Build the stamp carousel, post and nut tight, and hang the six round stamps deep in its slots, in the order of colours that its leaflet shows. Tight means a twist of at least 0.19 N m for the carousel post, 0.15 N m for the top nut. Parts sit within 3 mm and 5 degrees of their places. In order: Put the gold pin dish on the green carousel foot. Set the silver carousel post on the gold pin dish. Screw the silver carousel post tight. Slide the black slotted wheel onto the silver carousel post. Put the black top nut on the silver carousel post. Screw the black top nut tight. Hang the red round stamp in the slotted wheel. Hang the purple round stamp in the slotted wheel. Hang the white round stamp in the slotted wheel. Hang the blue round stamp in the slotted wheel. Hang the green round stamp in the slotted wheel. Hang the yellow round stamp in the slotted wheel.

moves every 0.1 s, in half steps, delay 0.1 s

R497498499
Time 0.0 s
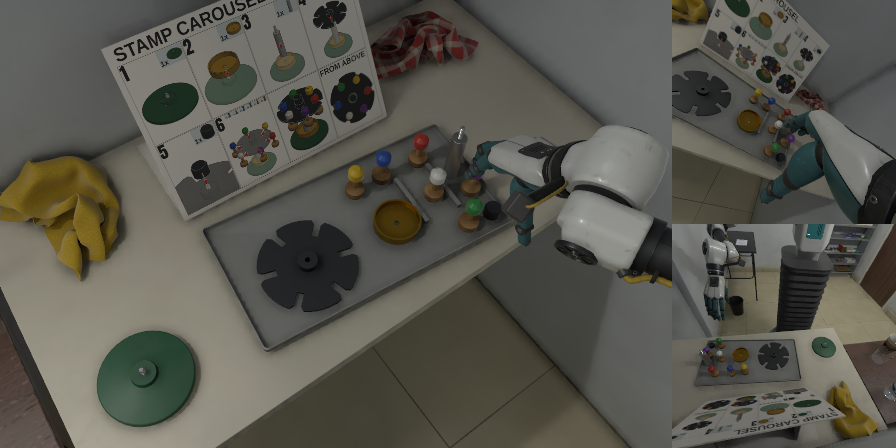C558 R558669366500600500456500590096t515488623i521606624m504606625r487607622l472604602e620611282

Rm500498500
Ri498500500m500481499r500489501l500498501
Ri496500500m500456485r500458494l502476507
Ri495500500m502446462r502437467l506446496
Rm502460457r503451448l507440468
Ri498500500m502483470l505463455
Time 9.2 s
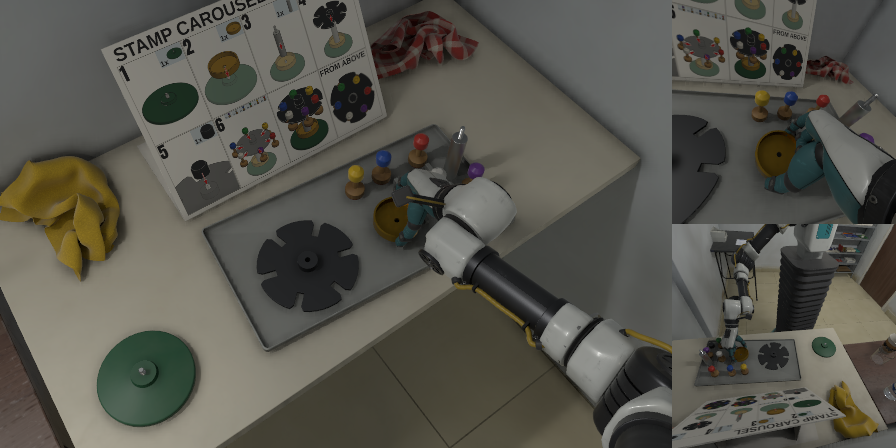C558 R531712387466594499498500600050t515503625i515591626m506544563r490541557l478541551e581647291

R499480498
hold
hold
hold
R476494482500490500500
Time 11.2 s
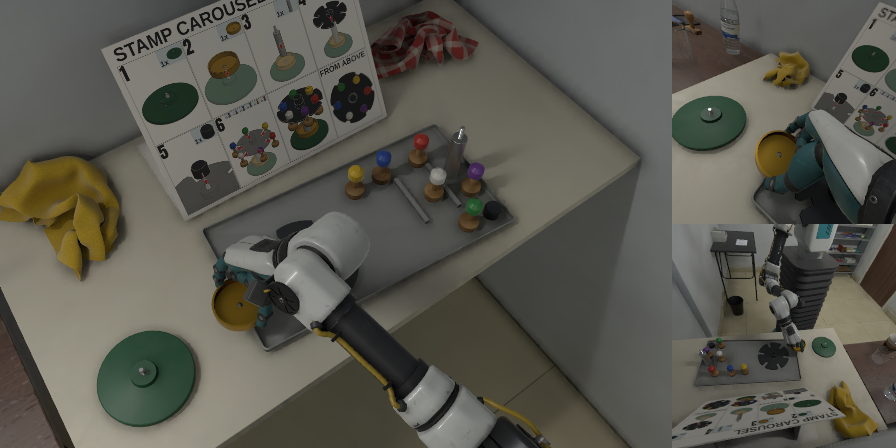C558 R467703345477594475425500567050t515503625i515591626m506544563r490543556l478542551e547670280

R401488432500464500500
R401490432498464501500
R404490440500466500500
R411492447500468500500
R435502462500476500500
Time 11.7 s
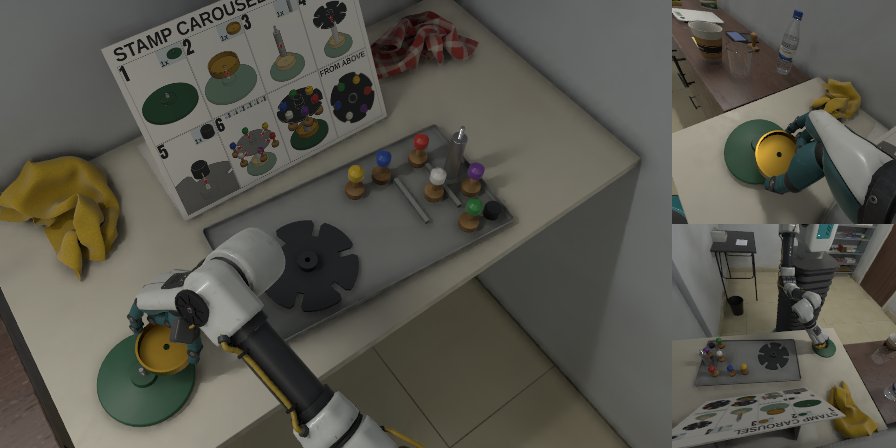C558 R442702329486594469409500541050t515503625i515591626m506544563r490543556l478542551e520672273

R463512474500486500500
R485512486
R496504491
hold
hold
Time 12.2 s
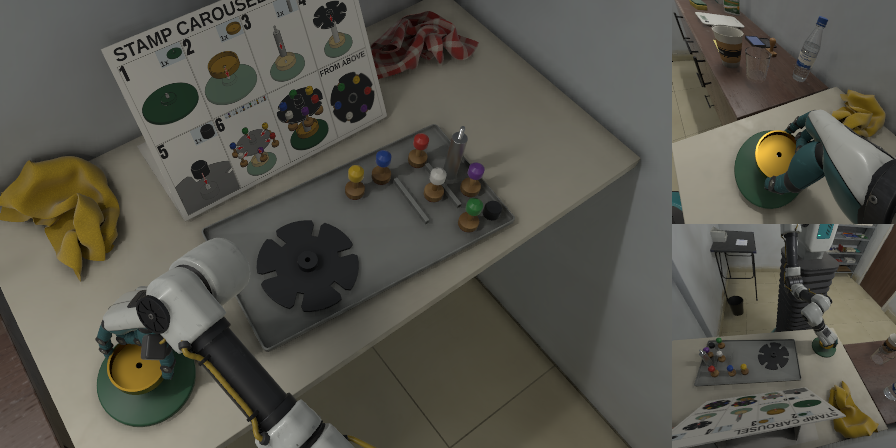C558 R436704324489594468405500533050t515503625i515591626m506544563r490543556l478542551e511670270

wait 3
R501498497
R502498496
R502498496500498500500
Rt502517500
hold
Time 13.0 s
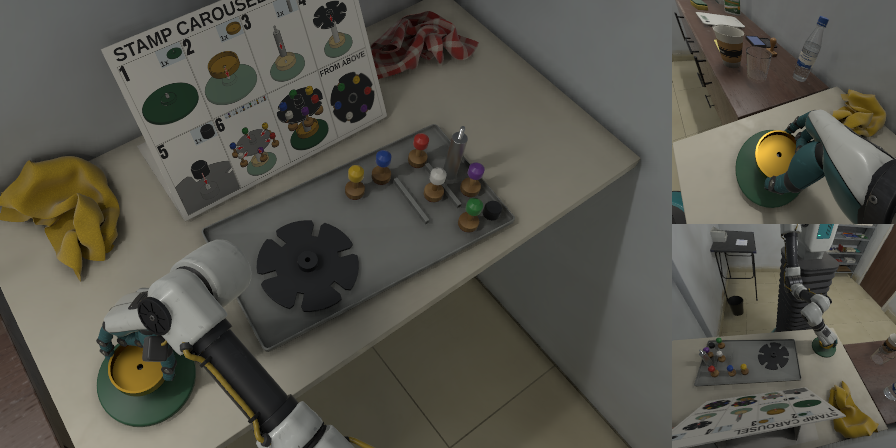C558 R436704324489594468405500532050t515503625i515591626m506544563r490543556l478542551e511670270

hold
hold
R499498496
R501498494
R501496494
hold
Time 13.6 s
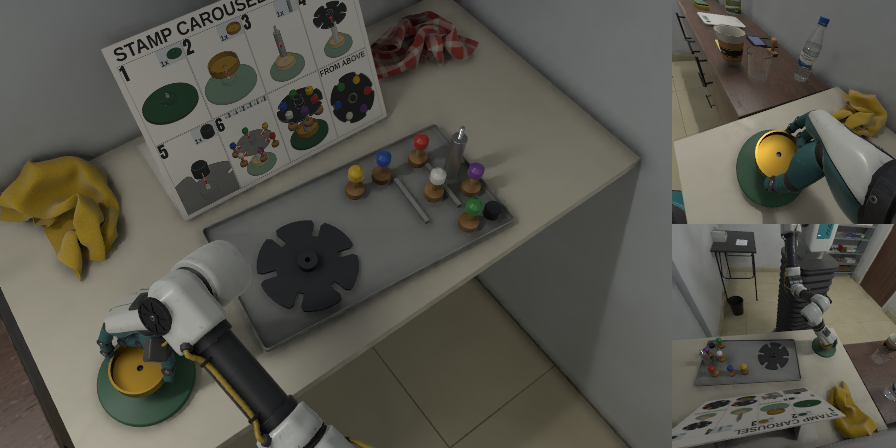C558 R436704323489594468405500532050t516503625i515591626m506544563r490543556l478542551e511670270

hold
hold
R501502497t500517499
R501508497
R501514497
R501514497
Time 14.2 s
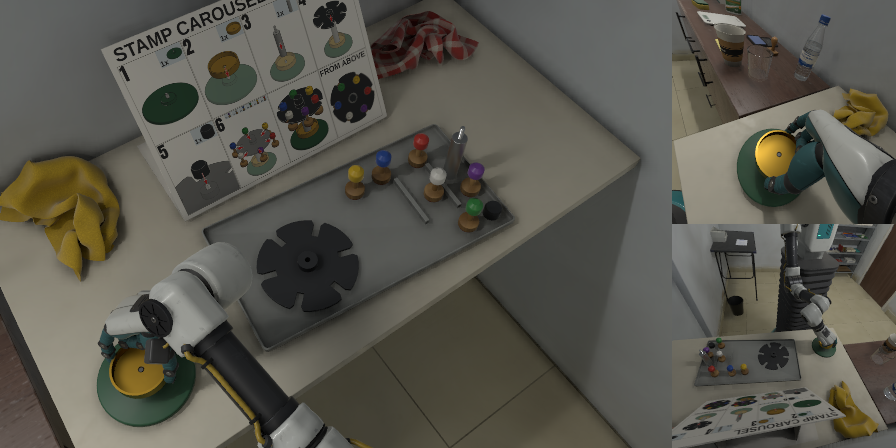C558 R436706323489594468405500532050t515503624i515591626m506544563r490543556l478542551e511671270

R501514497
R501518497
R501518497
hold
hold
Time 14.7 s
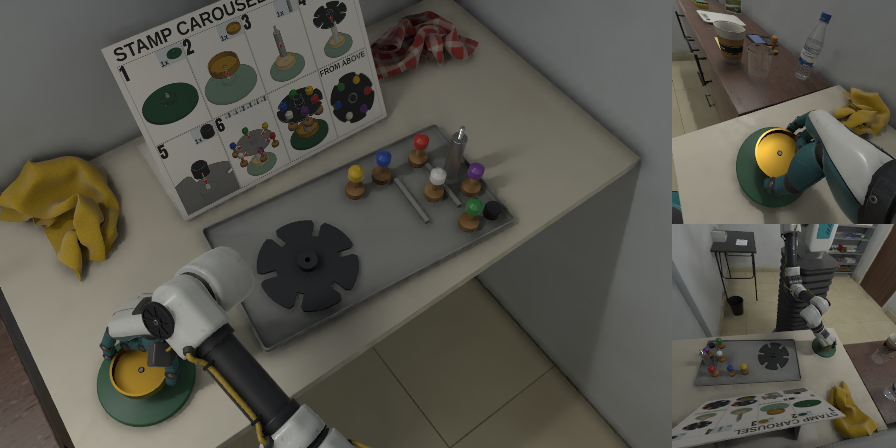C558 R436708323488594468405499532050t516502624i516590626m506544563r490543556l478542551e512671270

hold
R501496497
R501486497
R500482500
R498484501
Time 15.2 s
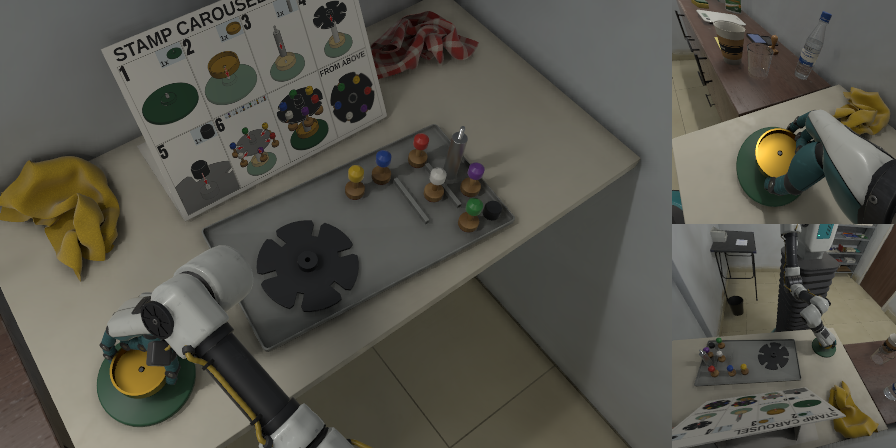C558 R436707323489594468405500532050t515502624i515590626m506544563r490543556l478542551e512671270

R500494500
R501506497
R501514497
R501514497
R499508498
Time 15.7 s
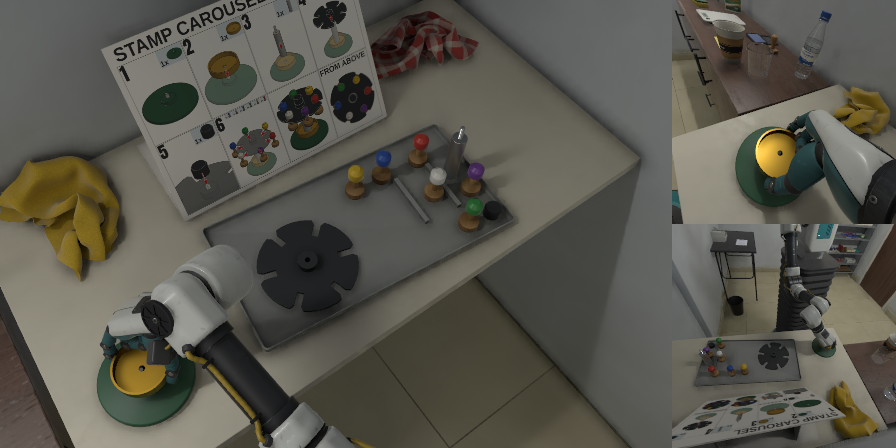C558 R436708324489594468405500532050t515502624i515590626m506544563r490543556l478542551e512671270

hold
R501506497
Rt499517500
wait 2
R499496496
R498486497
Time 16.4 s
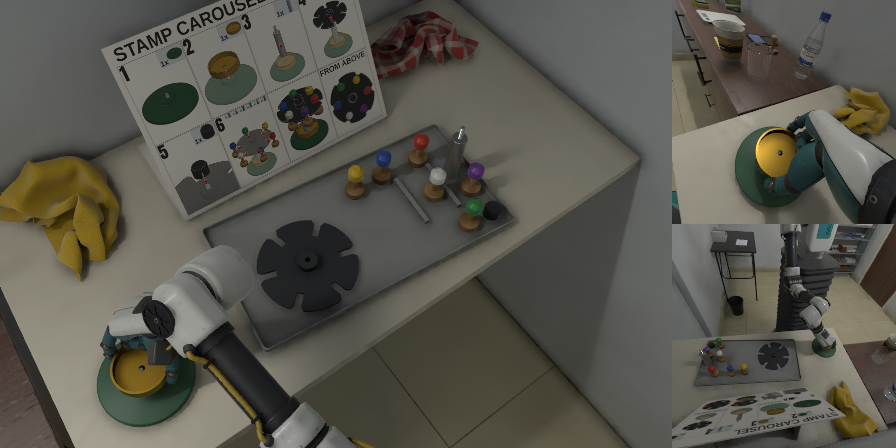C558 R436708324489594468405499532050t516502624i516590626m506544563r490543556l478542551e512671270

R498482497
R499482498
R501494497
R501506497
R501514497
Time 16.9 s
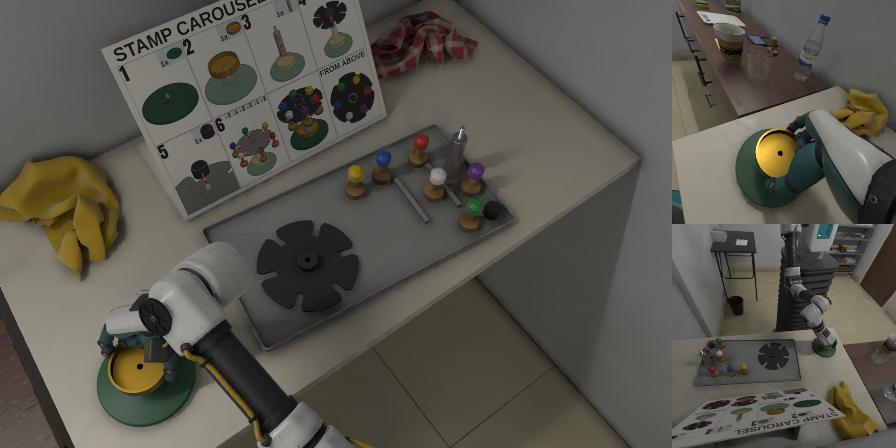C558 R436706324489594468405500532050t514502624i515590626m506544563r490543556l478542551e511670270

R501514497
R499508496
hold
hold
R502498499
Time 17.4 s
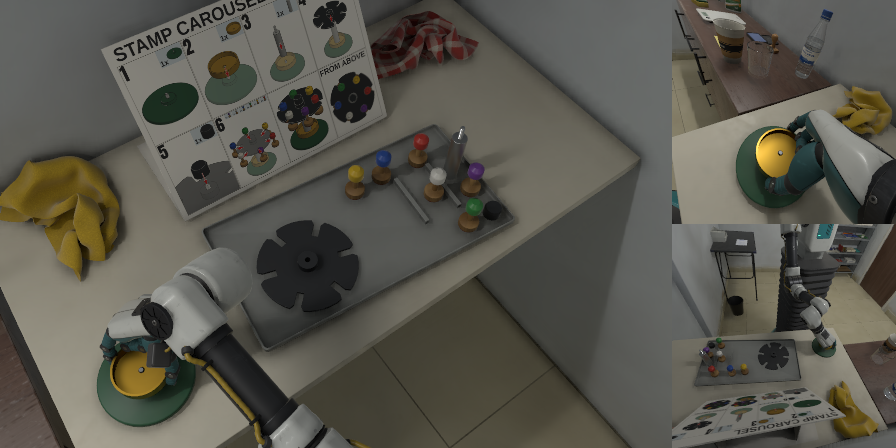C558 R436709323489594468405500532050t514502624i515591626m506544563r490543556l478542551e511671270

hold
hold
R501500497
R502504496
R502506496
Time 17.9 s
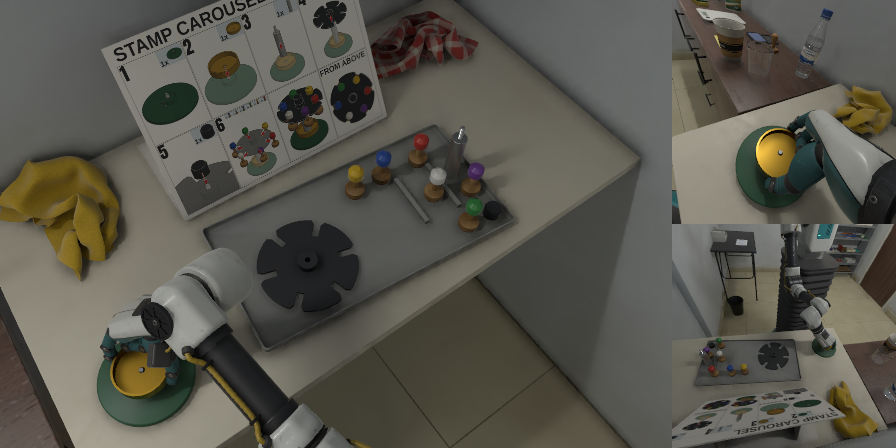C558 R436709323489594468405500532050t514503624i515591626m506544563r490543556l478542551e512671270

R502506499
R502504499t502516501
hold
R501498497
hold
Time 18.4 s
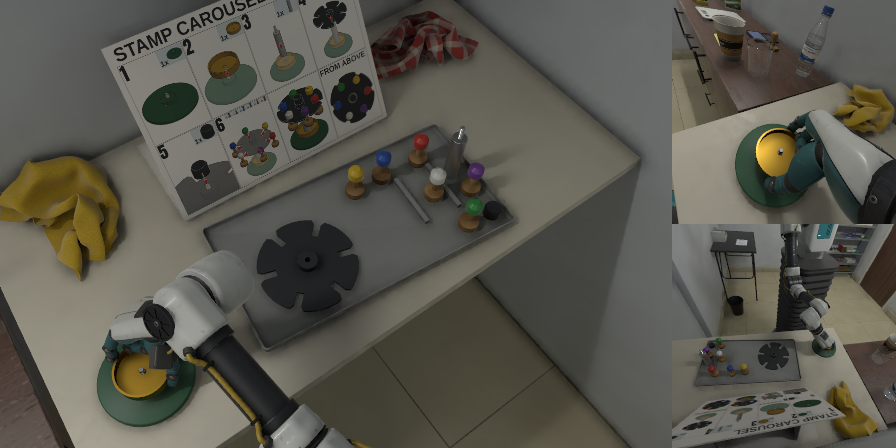C558 R436711324489594468405500532050t515503625i515591626m506544563r490543556l478542551e512671270

hold
Rt500508501i500491501
R501496497t500500499i500500501
Rt500498500i500502500
Rt500496500i500503500
Rt500492500i500506499m500499503r500499502l500499501
Ri500507500m500500506r500497503l501498505
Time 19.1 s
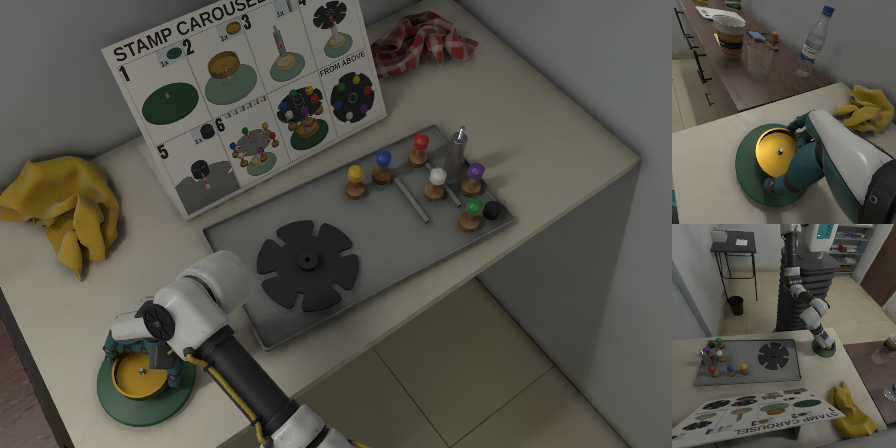C558 R436711324489594468405500532053t516501625i515594626m506544563r490543556l478542551e512671270

Ri500504500m500499507r500498506l500499504
Rm500500506r500499504l501498504
Rm500500505l500499504
Rr500500502l501499504
R501484497m500500502r500500502l500500502
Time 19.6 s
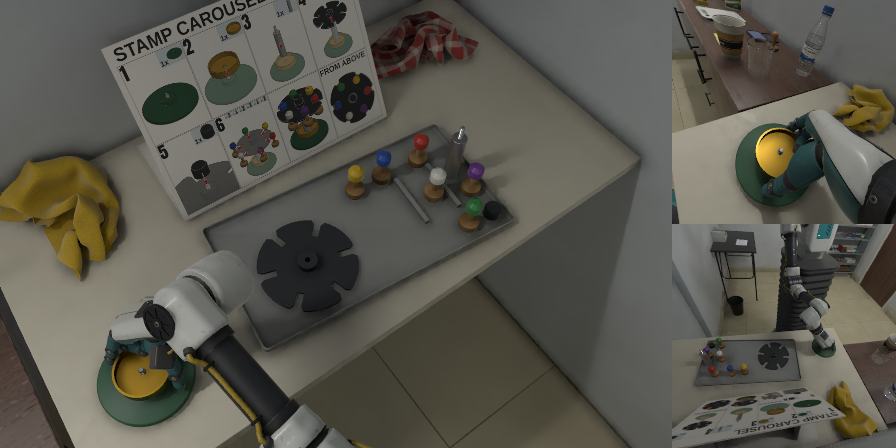C558 R436711324489594468405500532063t515494624i515600625m506544572r490540562l479539556e512671270

R501462497r500500502l500500502
R514448507502502499500r500500502l500500501
R540448524503506498500r500500502
R566458540505510497500r500500502
R579474553505512497500
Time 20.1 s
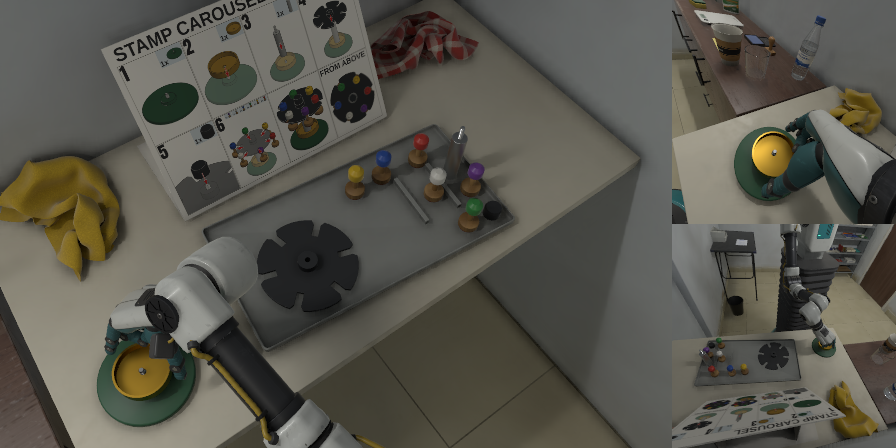C558 R439703326489594469406500534063t516494624i515600626m506544574r490540565l478539559e514671271

R586482560505512497500
R590482565507512496500
R590482565507514496500
R587486564507514496500
R588488566506514494500
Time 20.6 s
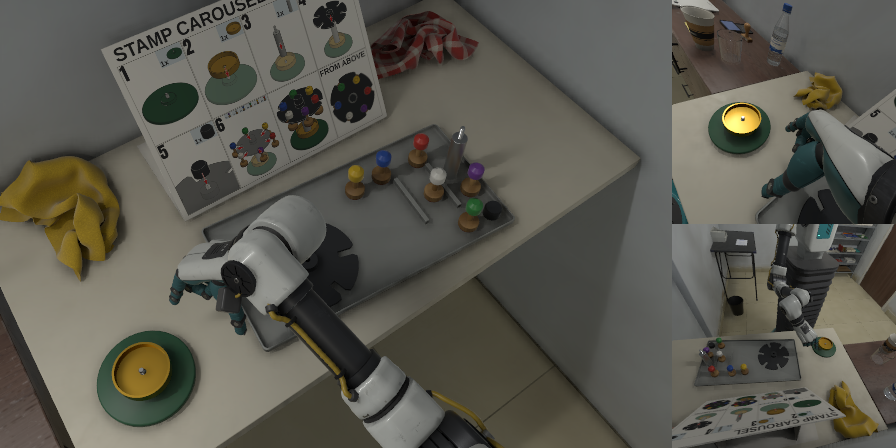C558 R459698340489596474410501543063t516494624i515600626m506544574r490540566l478539559e535669282

R588486569507512496500
R589486568507512496500
R588486566507514496500
R587486564507514496500
R585482565507514496500
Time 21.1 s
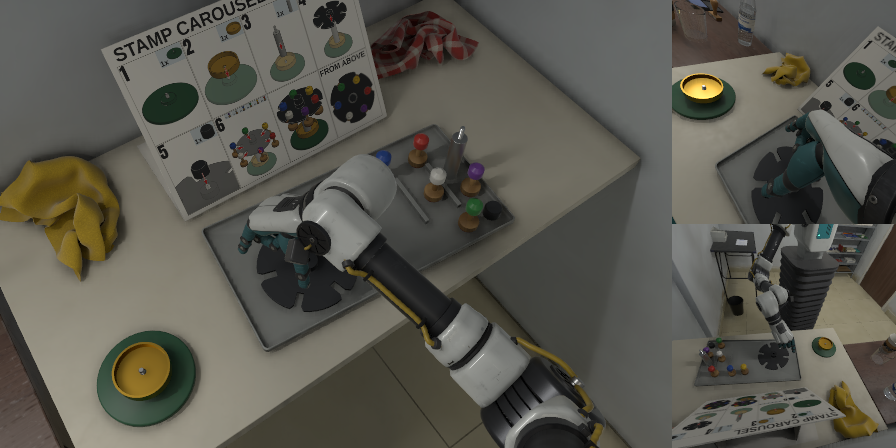C558 R483695359491598481416502554063t516494624i515600626m506544574r490540566l478539559e558659294

R584482564507512496500
R580480562507512496500
R583484562506514494500
R587484564507514496500
R589486563507514496500
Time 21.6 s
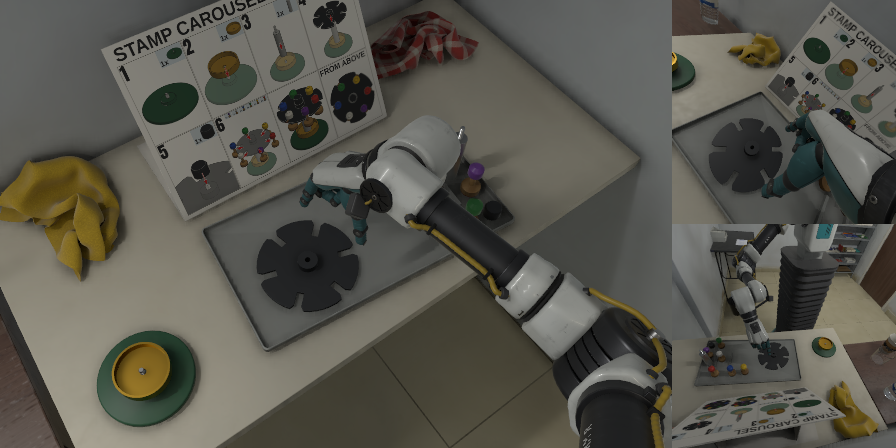C558 R505692376493599487423503563063t516494624i515600626m506544574r490540566l478539559e573645301

R594484564507514496500
R594484564507512496500
R592484565508512494500
R588484566508514494500
R585486565507514496500
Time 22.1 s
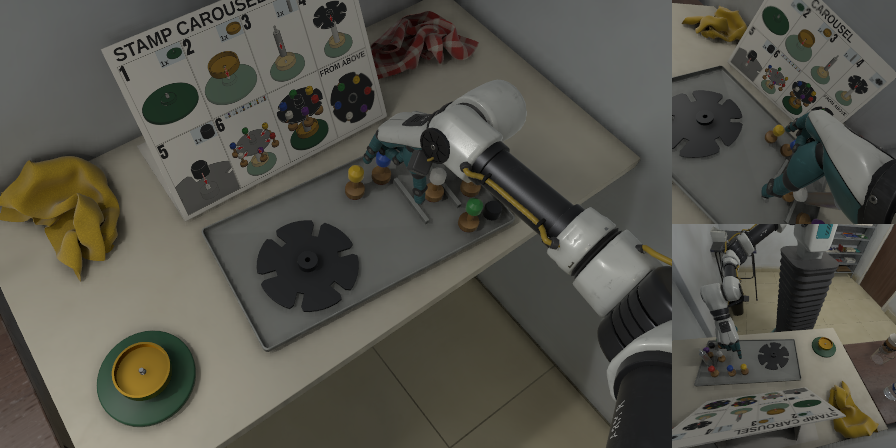C558 R529689393495600493430501572063t516494624i515600626m506544574r490540566l478539559e580632306

R584486564506512494500
R585482561506512494500
R574480552506512494500
R556482537505510497500
R532488519
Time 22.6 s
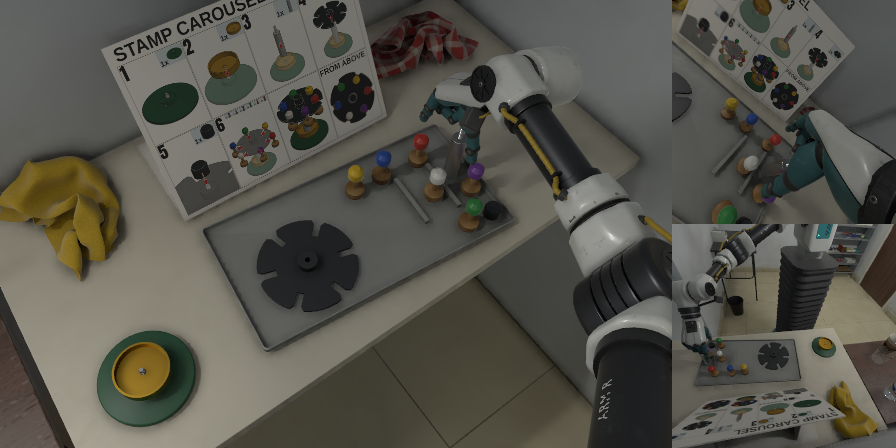C558 R550685410499600498439500579063t516494624i515600626m506544574r490540566l478539559e573630312

R516492506503502498500
hold
R502496496
hold
hold
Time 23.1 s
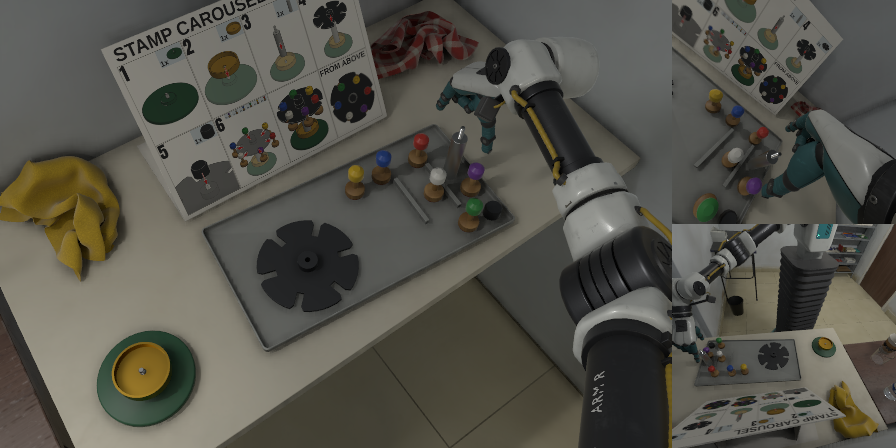C558 R555684413500600500441500581063t516494624i515600626m506544574r490540566l478539559e571629314

hold
hold
hold
R498494494
R497494492
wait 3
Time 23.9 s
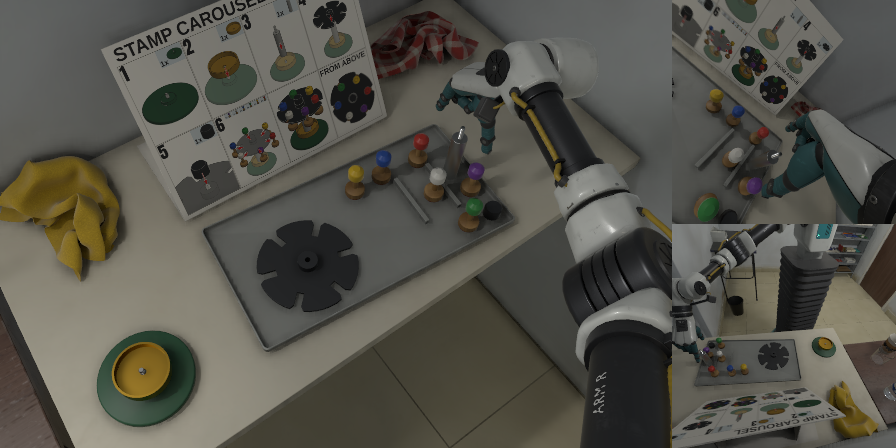C558 R555684413500600500441500581063t516494624i515600626m506544574r490540566l478539559e571629314

hold
Rt499499500i501501500m500500505
Rt500497500i504503500m499502521
Rt500496499i507505499m499522542
Rt500496499i507505499m500555544
Rt500497499m501553527
Rm501539507
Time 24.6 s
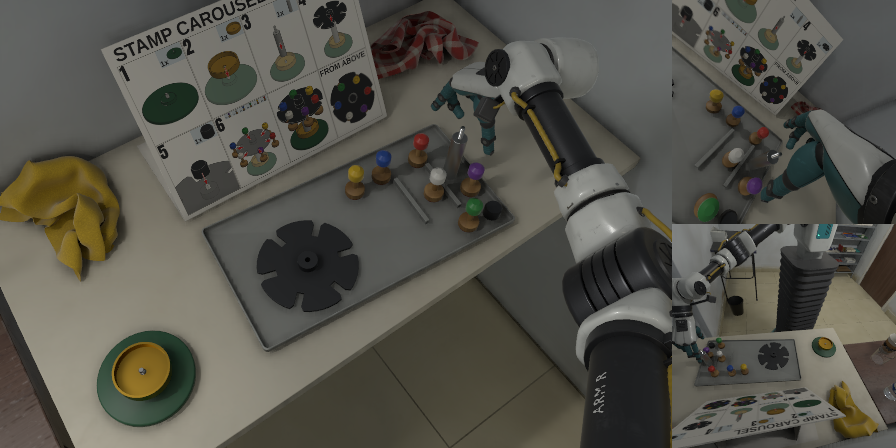C558 R555684413500600500441500581089t515489623i523605625m505580624r490540566l478539559e571629314

Rm501517500
Rm500507499
hold
R498498497t500510501i500495501m500495499
R499512498t500517501i500488501m500488500
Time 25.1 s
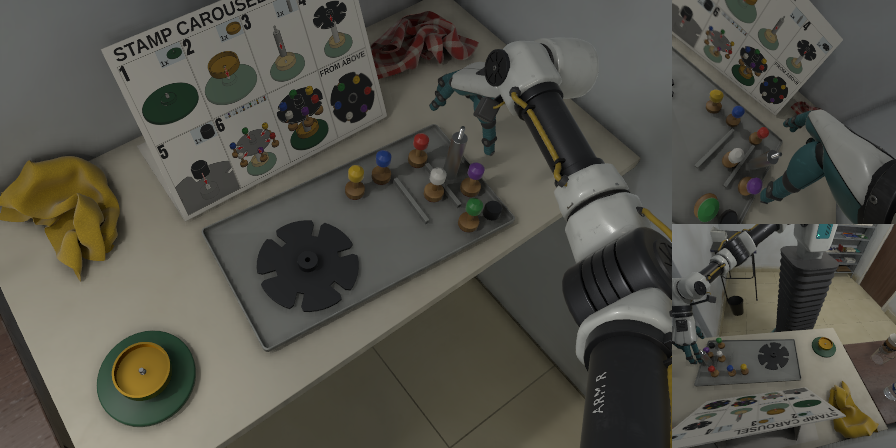C558 R555684413500600500441500581096t515489623i524605624m506606625r490540566l478539559e571629314

R500528500t500515501i500487501m500487501
R500538500t500513500i500489500m500487500
R499536498t500512500i500489500m500488500
R498528497t500507500i500490500m500488500
R499518496t500502500i500500499m501500500
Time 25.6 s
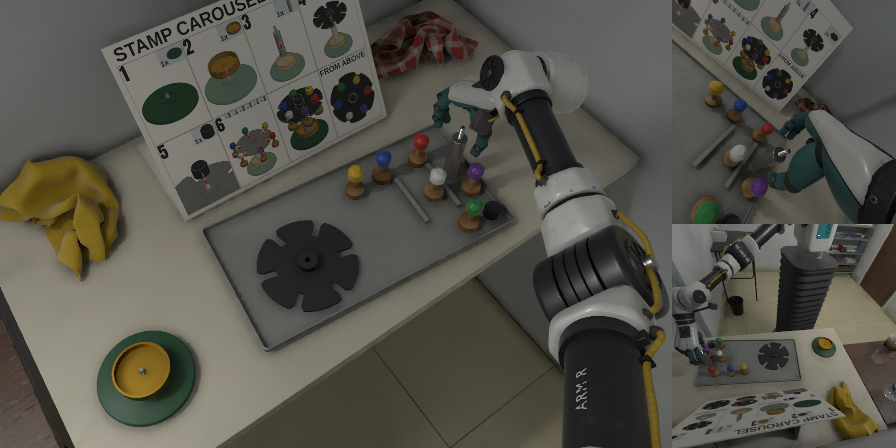C558 R555692414500600500441500581059t515512624i523585626m506585625r490540566l478539559e565631316

R501506494t500506500i500500499m500499500r500500499
R502500492t500502500i500495500m500496500r499500500
Ri500494500m500495500
Rt499500500i500499501m500499500
Rt500508499i500498500m500498499r500500499l501500499
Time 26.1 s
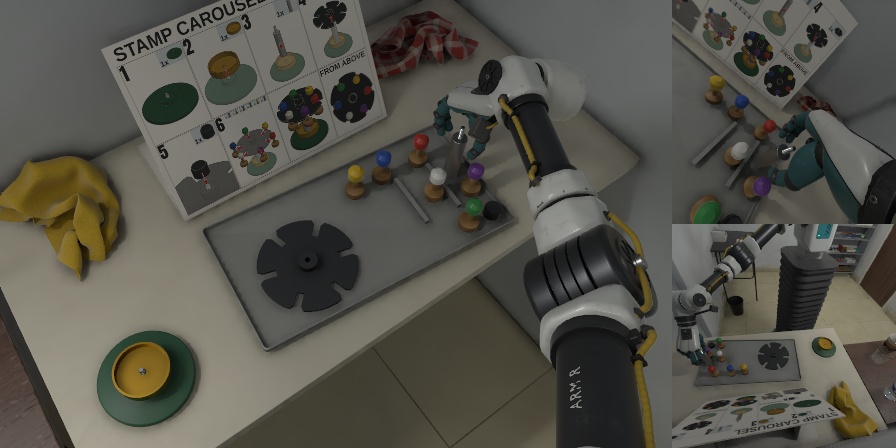C558 R555695414500600500441500581049t515515624i523580625m506580625r490540566l478539559e563631316

Rt500499500i500499500m500499500r501500500l501500500
Rt500504500i500496500m500496500
Rt500509500i500489500m500489500r500500501
Rt500511500i500488500m500488500
R497496492t500510500i500487500m500488500
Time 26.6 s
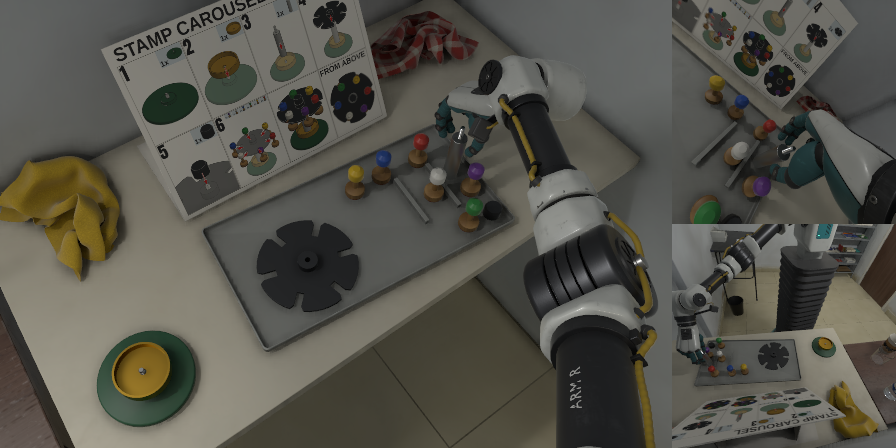C558 R555695414500600500441500581033t515524624i524572626m506572625r490540566l479539559e563631316

Rt500504500i500494500m500495500
R497494492t500504499i500497499m500498499r500500499
Rt501510497i499496498m500497498r500500497l500500498
Rt502516495i499493498m500494497
R499492496r500500497l501500497
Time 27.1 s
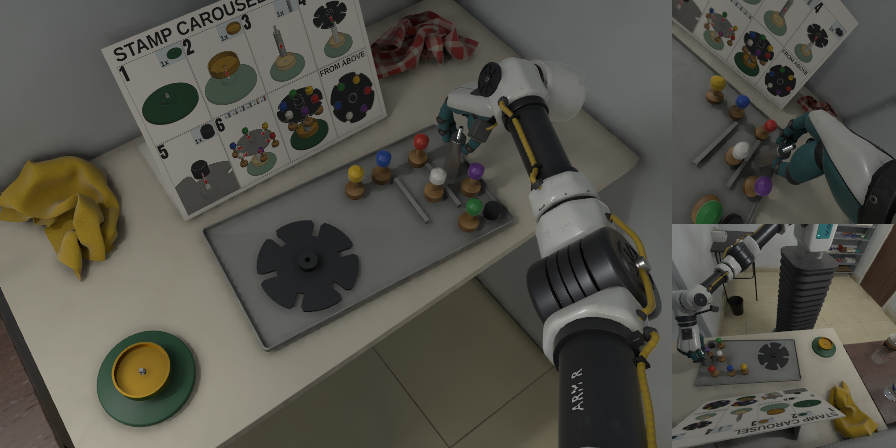C558 R555695413500600500441500581020t515530624i524565625m506565625r490540564l479539558e563632316

R501486494t501514496i499491498m500493498r500500497
R501476494r500500497l501501497
R500468493t501514496m499492498r500500497
R500466493r500500497l500500498
R500468493r500501497l500500498
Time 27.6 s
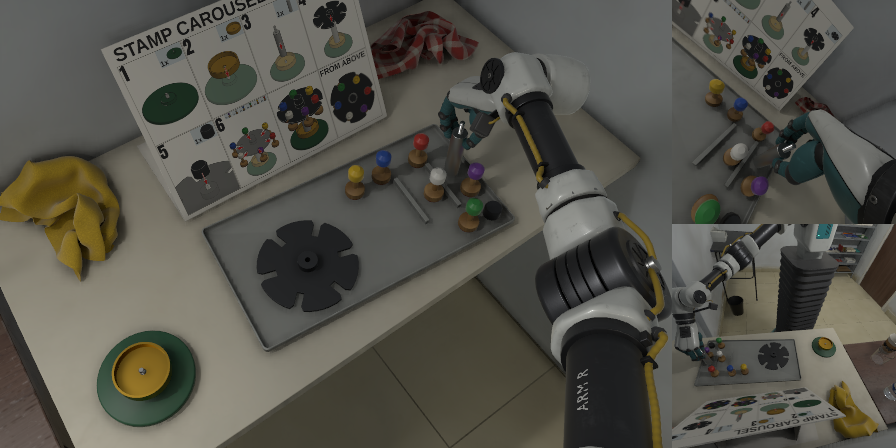C558 R555691413500600500441500581019t515531624i524564625m506564625r490540560l479540554e566631315

R498480494
R498488494
Rm500494497r500501499l500501499
hold
R498494494
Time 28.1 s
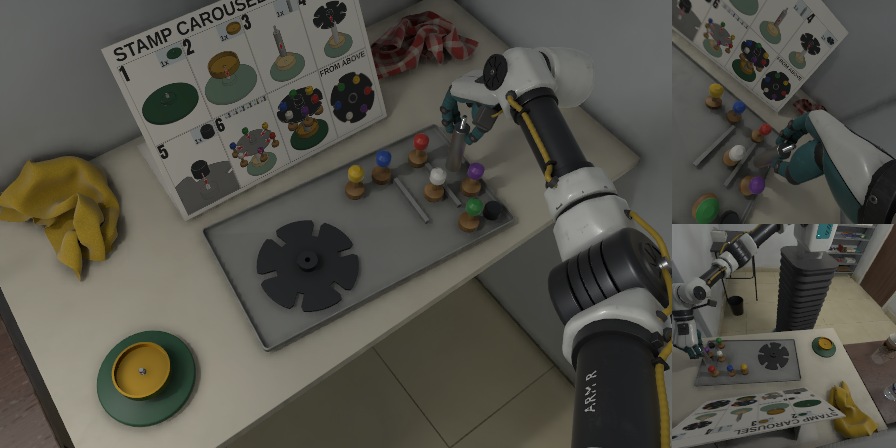C558 R555689413500600500441500581018t515531624i524564625m506563625r490541558l479540552e568630315

Rr499501499l500501499
R496490493
R481476489
R460460484
R437444475
